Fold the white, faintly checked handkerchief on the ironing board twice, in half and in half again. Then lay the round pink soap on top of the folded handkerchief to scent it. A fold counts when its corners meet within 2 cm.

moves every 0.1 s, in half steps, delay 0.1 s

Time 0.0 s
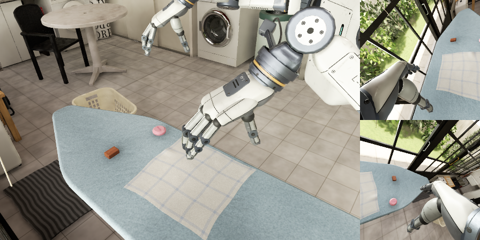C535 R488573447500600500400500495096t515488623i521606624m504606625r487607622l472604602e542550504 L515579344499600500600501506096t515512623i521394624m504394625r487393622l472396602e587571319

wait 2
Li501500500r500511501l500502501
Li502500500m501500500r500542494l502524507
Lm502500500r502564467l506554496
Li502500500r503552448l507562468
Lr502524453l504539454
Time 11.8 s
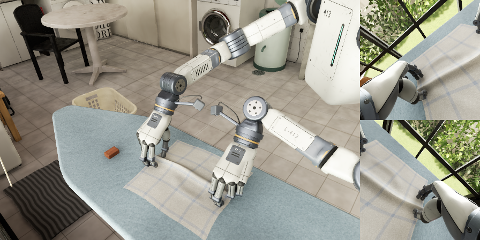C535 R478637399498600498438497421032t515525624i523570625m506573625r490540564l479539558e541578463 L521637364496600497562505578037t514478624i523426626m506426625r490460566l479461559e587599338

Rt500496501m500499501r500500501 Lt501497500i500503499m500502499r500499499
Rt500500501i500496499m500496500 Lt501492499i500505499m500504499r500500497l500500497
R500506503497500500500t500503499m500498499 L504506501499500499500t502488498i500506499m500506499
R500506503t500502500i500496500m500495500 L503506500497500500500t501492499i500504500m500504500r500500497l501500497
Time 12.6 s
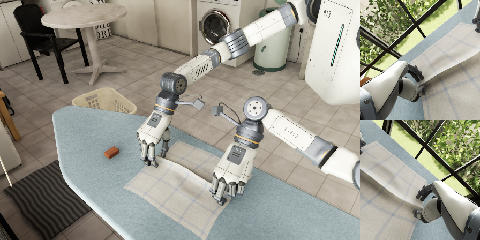C535 R478637399498600496438496421026t515526624i524568625m506569625r490540565l479539559e541578464 L522637365497600496562505578015t516465621i523435624m506434623r491460561l479460555e587599338

Rt500501500i500500501m500500501r500500501l500500501 Ll500500498
Rt500506499i500497499m500498499r500500499l500500499 Lt500497500i499503500m500502500r499499498l500499498
R501506501499500501500t500501500i500499500m500499500r500500501l500500501 L500502500499500501500t500497500i499504500m500503500l500499498
R501506501497500503500t500506499i500497499m500497499r500500499l500500499 Lt500497500
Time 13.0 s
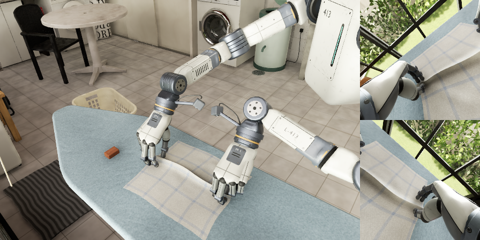C535 R478637399498600496438496421023t515527624i524565625m506567625r490540565l479539559e541578464 L522637365496600496562506578007t516460621i523438624m506437623r490460558l479460552e587599338

Rt500503501i500497501m500497501r500500501l500500501 L500502500497500500500t500497499i500504499m500503499r500499499l500499499
Rm500496501 Lt500497499i500504499m500503499
Rt500499500i500501500m500500501 Lt500498500m500502500r500499499
Rt501507498i500497499m500497499l501500500 Lt499500501i500501500r500499499
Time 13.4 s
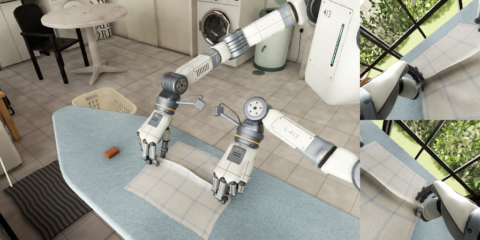C535 R478636399497600495439494421020t515528625i524562626m506563626r490540566l478539560e541579465 L522637365496600494562507578001t517457620i523442624m506441623r490459557l478458551e587599338

Rt500504500i500499500m500499500 Lt499502501r500498499
Ri500499500 Li500500501m500500501
Rt500503500 Lt499504502m500499501r500499500
Rt500505500i500498500m500498500 Lt500502501r500501502l500501501
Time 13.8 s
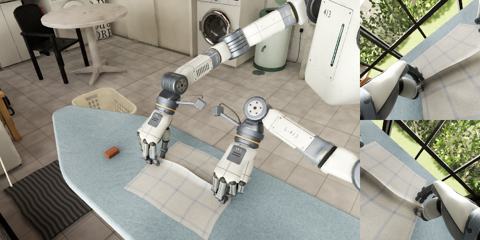C535 R478636399497600495439494421017t515530625i524562625m506562625r490540566l479539560e541579465 L522637365496600494562507578001t516459621i523442624m506441624r490457556l478458551e587599338

R499508501499500501500t501506499i500498500m500497499 L500502500499500501500t500497499i500503499m500502499
R499508501497500503500t501511497i499495499m500495498r500500497l500500498 Lt501495499m500504499r499500500
Rt501516495i499493498m500493497l500500497 Lt501494498i500504499l500499499
Rt501514495r500500497 Lm500503499
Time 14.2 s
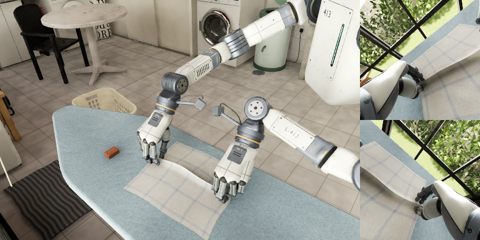C535 R478637399496600494439493421008t516536624i523558625m506558624r490540565l479539558e541579466 L522637365495600494562508578000t516457622i523444624m506443623r490458557l478459552e587600338

Rr500500497l501500497 Lt500494498i499504499m500503499
R501500499i500497499r500500497
R500496500r500500497l501501498 L499496501r500499499
R500488500r500500497l500500498 L500488500501500499500i500504499
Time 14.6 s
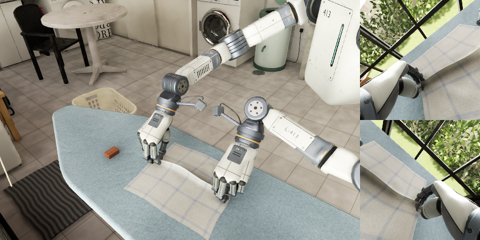C535 R478637399496600494439493421000t516542622i523555624m506556623r490540561l479539555e542580466 L522637365495600494562508578000t516457622i523444624m506444623r489457556l478458551e587600338

R500478500501500499500t500506498i499497499m500497499l500500498 L499480499t501494498i500505499
R500470500r500501497l500500498 L499472499m500503499
R499460501l500501498 L500460500
R499454501e489476517 L500452500t501493498
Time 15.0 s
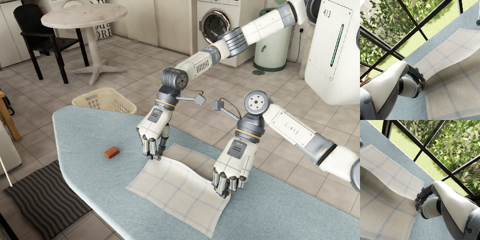C535 R478632399496600495439494421000t516542622i523555624m507555623r491540558l479540553e541578468 L522632365496600494562507578000t516457622i524444625m506445623r490457556l478458551e586599338

R500470500t500507498r499501499l500501499 L500470500i499505498
R500490500m499497499l500501499 L500490500
Ri499496499r499501499 Lm500503499
Rm499496499r500502499 Lt500493497i499506498
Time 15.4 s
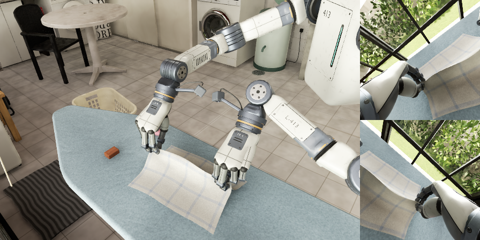C535 R478626399496600495439494421000t516542622i523556624m506556624r490541557l478541551e539575470 L522627365496600494562507578000t516457622i524444625m506445624r490457556l478458551e584598338

Rl500501500
Ri500495499 Lt500492497
Rt500507498
R499496499500502500500m500497499 L496496496500502500500
R494472495500514500500t500508497i499495498 L477472478500514500500
R487444490500524500500m500496498 L455446458500524500500
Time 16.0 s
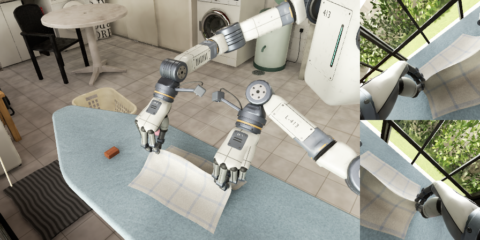C535 R478626399496600495438494422000t516542622i524555625m506554624r490543556l478542551e539575470 L521626364496600494562507578000t516457622i524444625m506445624r490457556l478458551e584598338

R480434486501528501500t500508497i499494498 L443434449500526500500e487448458
R474436484501524501500 L441436452501524499500
R471442484500520500500 L441440458500520500500
R473456488499516501500 L448454468500516503500
